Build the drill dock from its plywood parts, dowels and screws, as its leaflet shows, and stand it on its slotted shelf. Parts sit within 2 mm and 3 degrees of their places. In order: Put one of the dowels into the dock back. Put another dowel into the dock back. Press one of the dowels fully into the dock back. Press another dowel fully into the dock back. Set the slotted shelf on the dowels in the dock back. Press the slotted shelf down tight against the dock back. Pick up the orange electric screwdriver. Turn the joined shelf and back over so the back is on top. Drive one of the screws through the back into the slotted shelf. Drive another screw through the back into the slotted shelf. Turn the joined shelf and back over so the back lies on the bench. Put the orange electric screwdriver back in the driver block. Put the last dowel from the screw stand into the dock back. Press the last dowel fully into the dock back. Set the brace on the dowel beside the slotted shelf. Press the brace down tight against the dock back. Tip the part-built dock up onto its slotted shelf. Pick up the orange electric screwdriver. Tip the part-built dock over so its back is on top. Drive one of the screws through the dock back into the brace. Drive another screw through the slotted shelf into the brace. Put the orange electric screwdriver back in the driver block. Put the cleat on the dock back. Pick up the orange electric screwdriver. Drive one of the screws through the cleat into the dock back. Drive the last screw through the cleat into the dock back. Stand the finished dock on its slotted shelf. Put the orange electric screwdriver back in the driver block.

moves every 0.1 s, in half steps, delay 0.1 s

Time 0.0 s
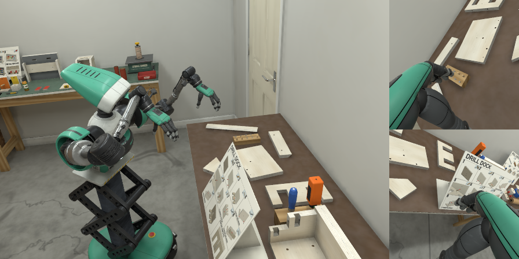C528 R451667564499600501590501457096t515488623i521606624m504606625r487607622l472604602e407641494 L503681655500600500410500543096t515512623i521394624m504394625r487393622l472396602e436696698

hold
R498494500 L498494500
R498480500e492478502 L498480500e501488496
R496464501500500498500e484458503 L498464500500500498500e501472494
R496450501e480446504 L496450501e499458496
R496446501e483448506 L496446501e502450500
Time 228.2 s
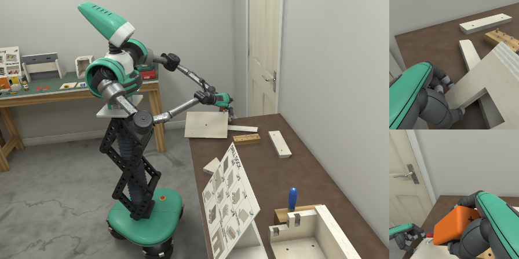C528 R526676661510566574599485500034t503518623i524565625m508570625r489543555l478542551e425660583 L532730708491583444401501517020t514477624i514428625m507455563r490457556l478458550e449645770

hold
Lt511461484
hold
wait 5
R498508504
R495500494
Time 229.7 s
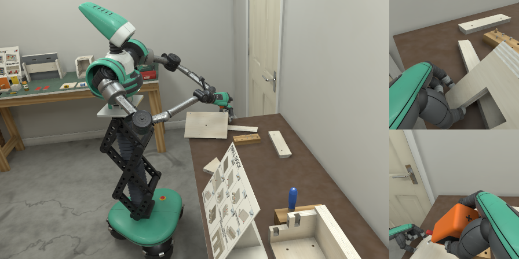C528 R525671657510566574599487499035t508518624i523567625m506570626r490543555l478542551e423658579 L532730707490582444402500517020t515477624i515428625m507455563r490457556l478458550e450645769

R461448429486502503500t506537489
R450452422480502504500
R444458421476502506500
R442460419475502506500
R440460419475502506500
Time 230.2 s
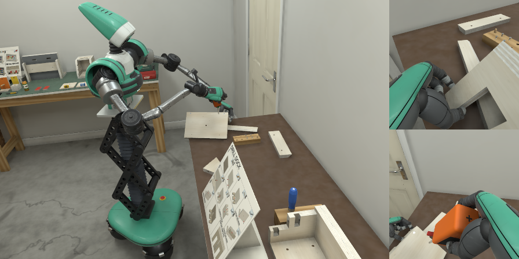C528 R514659638510577563599489498035t505519623i523566625m506570626r490543555l478542551e415650566 L532730707490582444402500518020t516477624i515428625m507455563r490457556l478458550e450645769

R440460421476502506500t507536489
R442460421476502506500
R442458419474502504500
R442460419475502506500
R442462421475504506500
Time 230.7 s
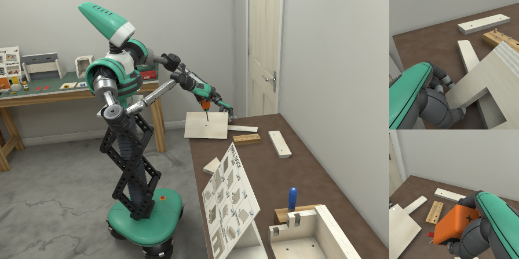C528 R499649616508590544600493497034t503519623i523566625m507571626r490543555l478542551e402637553 L532730707490582444402500518020t516477624i515428625m507455563r490457556l478458550e450645769

R442460421475504506500
R442460419475502506500
R442460419475502506500
R442462419475502506500
R442462421476502506500
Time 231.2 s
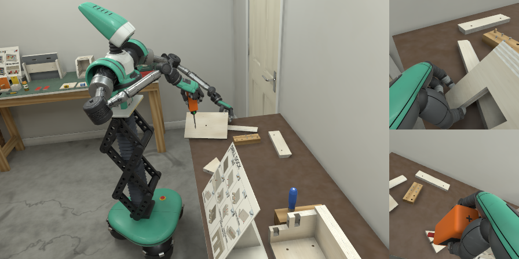C528 R484640595505598521600496495034t503519623i523566625m507571626r490543555l478542551e386623547 L532730707490582444402501517020t516477624i515428625m507455563r490457556l478458550e450645769

R445464427478504506500
R452468436478504506500
R465476453484502504500
R477482468490500503500
R488490483
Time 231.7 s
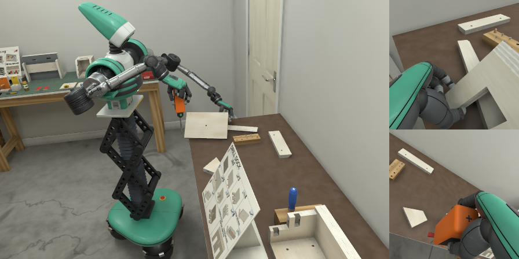C528 R471632576501600502600499493034t503519623i523566625m507571626r490543555l478542551e371611547 L532730707491582444402501517020t516477624i515428625m507455563r490457556l478458550e450645769

R495496494t508535490m499481492
hold
hold
hold
hold
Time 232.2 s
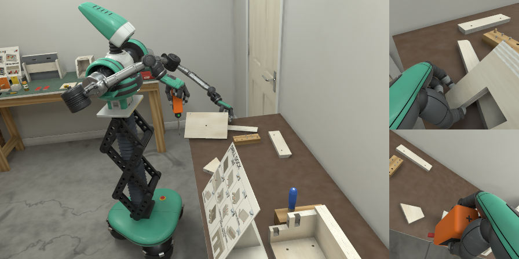C528 R469631574500600500600500493034t502519623i523566625m507571626r490543555l478542551e369610547 L532730707491582444402501517020t516477624i515428625m507455563r490457556l478458550e450645769

Lt505477493i503523493
Lt500498500i500502500
Lt500501500i500499500
Lt500501500i500499500
Lt501501500i500498500
Lt501502500i500498500
Lt501509500i500492500m500501504r500501502l500501501
Lt500513500i500487500m500500506r500502506l501502505
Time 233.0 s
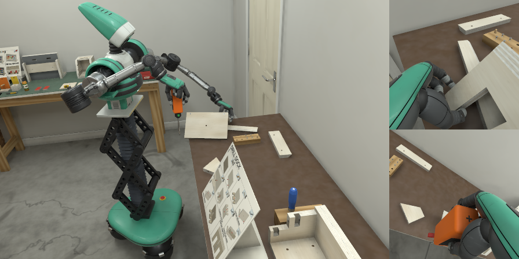C528 R469631574500600500600500493034t502519623i523566625m507571626r490543555l478542551e369610547 L532730706491582444401500517026t516481624i515425625m507455563r490457556l478458550e450645769

Lt499511500m500500506r500501504l500502504
Li500495500m500500506r500503504l501501505
Lm500501505r500502504l501501504
Ll501501504
Lm500500502l500500502
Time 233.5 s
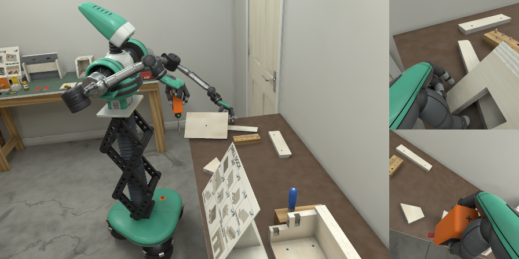C528 R469631574500600500600500493034t502519623i523566625m507571626r490543555l478542551e369610547 L532730707491582444401500517044t515494624i515413625m507456572r490461563l479461557e450645769

Lr500499502l500500501
L501492506
L502478516
L502468522
L504466522
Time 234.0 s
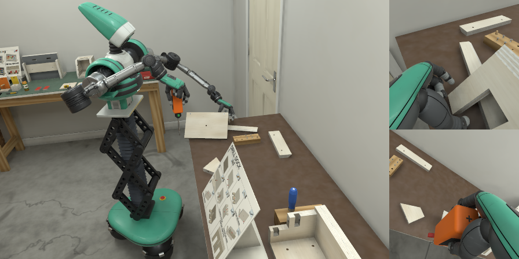C528 R469631574500600500600500493034t502519623i523566625m507571626r490543555l478542551e369610547 L532727709491582444401500517045t515494624i515413625m507456574r490460566l479461559e449643771

L502474516
hold
L500498502
hold
hold
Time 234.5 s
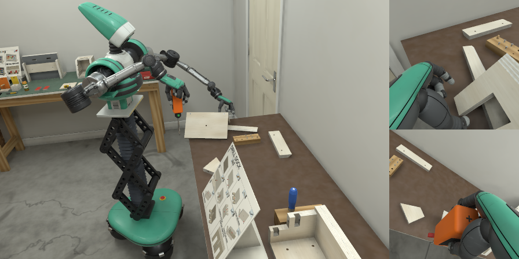C528 R469631574500600500600500493034t502519623i523566625m507571626r490543555l478542551e369610547 L533723711491582444401500517045t515494624i515413625m507456574r490460566l479461559e449640774

L498480500
L498456500
L500430502
L500416500
L500412500
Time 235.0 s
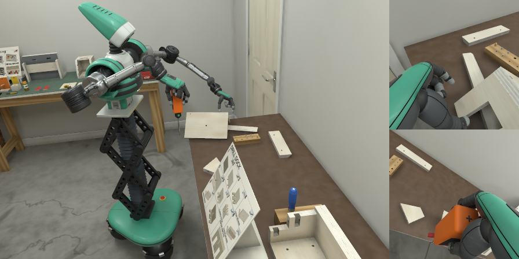C528 R469631574500600500600500493034t502519623i523566625m507571626r490543555l478542551e369610547 L533712711491582444401501517045t515494624i515413625m507456574r490460566l479461559e448634777

L498420500e496440517
L498440500
L500458500
L498480500
hold
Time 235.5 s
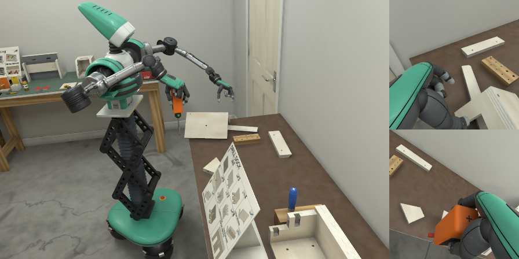C528 R469631574500600500600500493034t502519623i523566625m507571626r490543555l478542551e369610547 L533696712491582444401501517044t515494624i515413625m507456574r490460566l479461559e447620781

hold
hold
B501496499
B503485499
R500498496 B505472500
R501502486500500500500 B506464500
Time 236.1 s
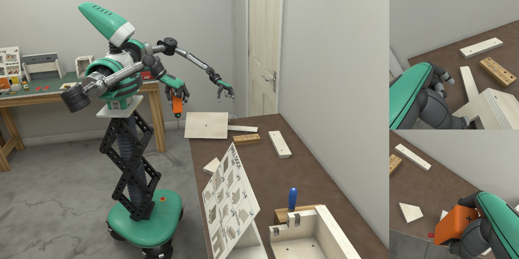C528 R469630572500600499600500493034t502519623i523566625m507571626r490543555l478542551e369610544 L533696709491582443401500517045t515494624i515413625m507456574r490460566l479461559e447620778

L500496484 B506466499
B504477499
hold
hold
hold
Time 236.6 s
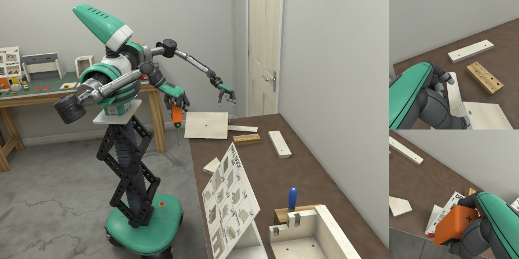C528 R469632555500600501600500493034t502519623i523566625m507571626r490543555l478542551e369610530 L533695692491583445401500517044t515494624i515413625m507456574r490460566l479461559e448620764

hold
hold
hold
Rt510535491i498484494
hold
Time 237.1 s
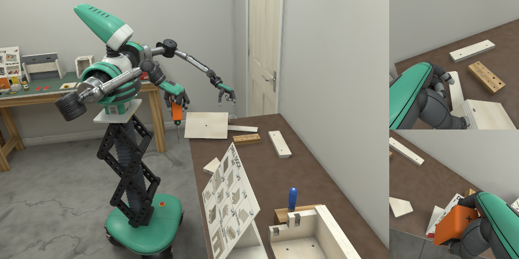C528 R469631556500600500600500493034t502519623i523566625m507571626r490543555l478542551e370610531 L533696693491583444401500517044t515494624i515413625m507456574r490460566l479461559e448620764

hold
hold
L487508513502500500500t500504500i500495500 B500500500
L470518525504500500500t500510500i500490500
L454528545506502499500t500515500i500486499
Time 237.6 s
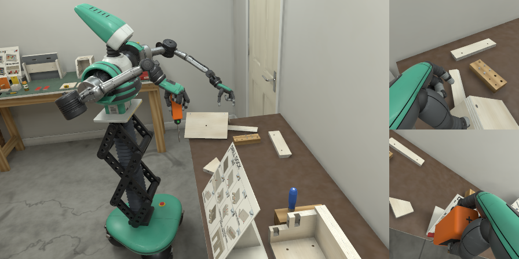C528 R469631558500600500600500493034t502519623i524565625m507570626r490543555l478542551e370610531 L531697697491583445401500517048t515496624i515410626m507456574r490460566l479461559e447620765

L444538560508502497500t500514499i500487498
L439544570508502497500
L435546573508502499500
L435546571508502499500
L440548562508502499500
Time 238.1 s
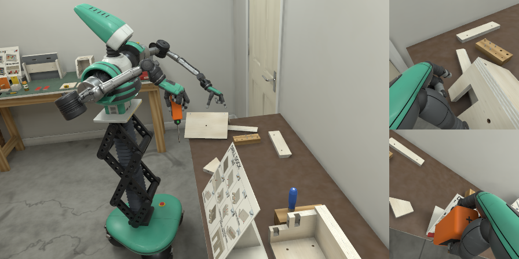C528 R469631558500600500600500493034t502519623i524565625m507570626r490543555l478542551e369610530 L516708714491587451402501519072t515512623i515394624m507456574r490460566l479461559e434622775

L455554533506502499500
L470560503
L485552487
L495538486
L499518492
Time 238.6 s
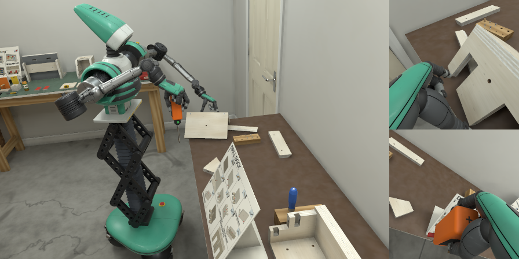C528 R469631557500600500600500493034t502519623i524565625m507570626r490543555l478542551e369610530 L506722718491588454402500520072t515512623i515394624m507456574r490460566l479461559e429627777

L500506496
hold
hold
hold
hold
L497494492502500500500
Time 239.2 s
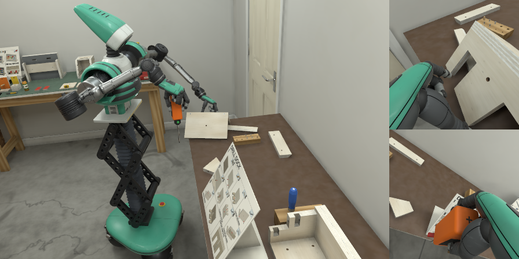C528 R469631557500600500600500493034t502519623i524565625m507570626r490543555l478542551e370610530 L506724717491588454402501520072t515512623i515394624m507456574r490460566l479461559e430629776

L495490486
hold
L498498496500498502500
hold
L500498500500500500500
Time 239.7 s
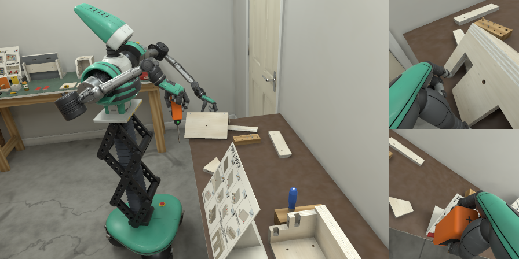C528 R469631557500600500600500493034t502519623i524565625m507570626r490543555l478542551e370610530 L506723715491589455402500519072t515512623i515394624m507456574r490460566l479461559e431626776

hold
hold
hold
L498498500
hold
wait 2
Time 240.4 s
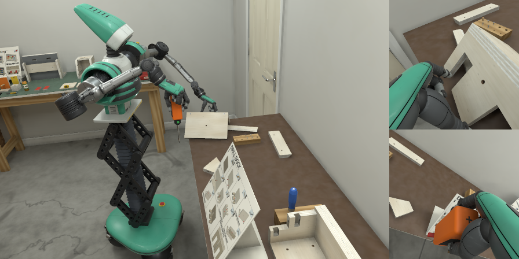C528 R469631557500600500600500493034t502519623i524565625m507570626r490543555l478542551e370610530 L506722715491589455402500519072t515512623i515394624m507456574r490460566l479461559e431626776

L500512496
L497526490
L497528486498500500500
L499524488
L497522490
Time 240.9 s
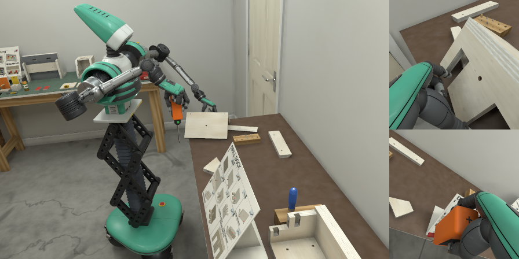C528 R469631557500600500600500493034t502519623i524565625m507570626r490543555l478542551e369610530 L505727713491588454402500519072t515512623i515394624m507456574r490460566l479461559e432629775

L499516492
L498508496
L498502498
L500500500
hold
Lt500493501i500503501
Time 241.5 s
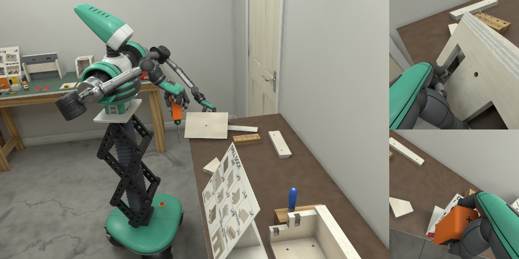C528 R469631557500600500600500493034t502519623i524565625m507570626r490543555l478542551e370610530 L505730711491588454402500519072t515512623i515394624m507456574r490460566l479461559e433632773

Lt500491501i500505501
Lt500492501i500506502
Lt500494500i500508501
Lt500494500
Lt500498500i500501500
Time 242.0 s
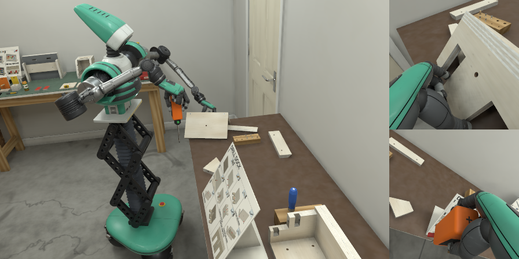C528 R469631557500600500600500493034t502519623i524565625m507570626r490543555l478542551e370610530 L505730711491588454402500519058t515502624i515403626m507456574r490460566l479461559e433632773

Lt501482502i501514503m500500499r500500499l500500499
Lt502466499i502532502m500500497r500500497l501500497
Lt502454494i503546497
Lt502454494m500500497r500500497l501499497
Lt503454493m500500497r500500497
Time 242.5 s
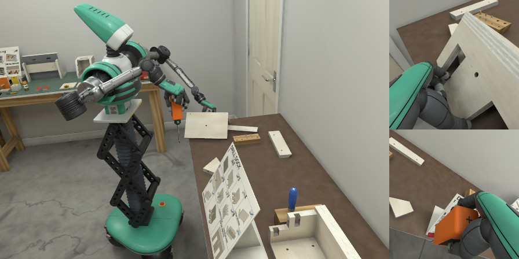C528 R469631557500600500600500493034t502519623i524565625m507570626r490543555l478542551e370610530 L505730712491588454402500519054t515500625i515406626m507456571r490460563l479461557e433632773

Lm500500497l500500498
Lm500500497r500500497l500500498
Lt502457495i503540498m500500497l500500498
Lt501462496i502535499m500500497r500499497l500499498
Lt501466498i501531500m500500497l500499498
Lt501468498i501528500r500499498e492508503
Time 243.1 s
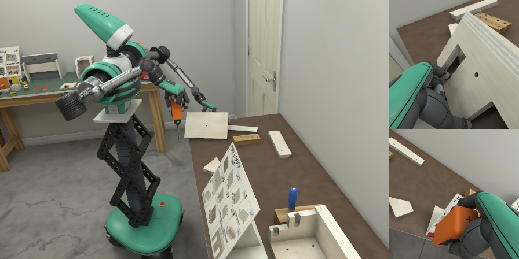C528 R469631557500600500600500493034t502519623i524565625m507570626r490543555l478542551e370610530 L505730712491588454402500519054t515500625i515405626m507456565r490459558l479460553e433632773

Lt501470499i501527501m500499498r500499499l500499499
Lt502472499i502525501e488512503
Lt501473499r500499499e486516503
Lt501473499i501524501r499499499e484516504
L500498500502500498500t501474500i501523502r499499499e486514503
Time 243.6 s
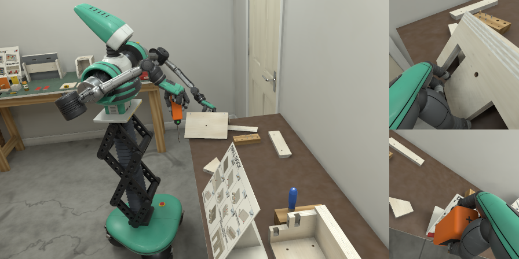C528 R469631557500600500600500493034t502519623i524565625m507570626r490543555l478542551e369610530 L505730711491588454402500519055t515500625i515405626m507455563r490458556l478458551e431635774

L498490500506500499500e496492504
L498480500510500499500t501475500e507470505
L498470496514500497500e501472508
L497464492518500494500e489486509
L497460490521500494500i501523502
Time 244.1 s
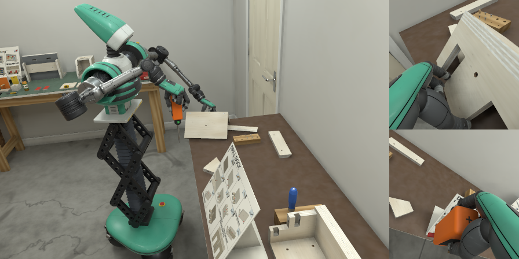C528 R469631557500600500600500493034t502519623i524565625m507570626r490543555l478542551e370610530 L505727711492592462402500519055t515500625i515404626m507455563r490458556l478458551e430632775

L497460488522500496500
L497464488520500496500
L499464486520500496500
L496466484520500496500
L496466482520500494500
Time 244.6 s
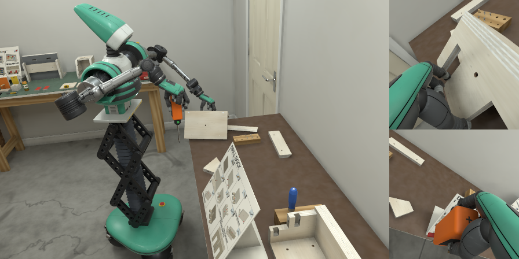C528 R469631557500600500600500493034t502519623i524565625m507570626r490543555l478542551e369610530 L504717708496598481402500519055t515500625i515404626m507455563r490457556l478458551e428631776

L494468482520500496500
L494468480520500496500
L496468478520502496500
L496470476520502496500
L494472477520500496500
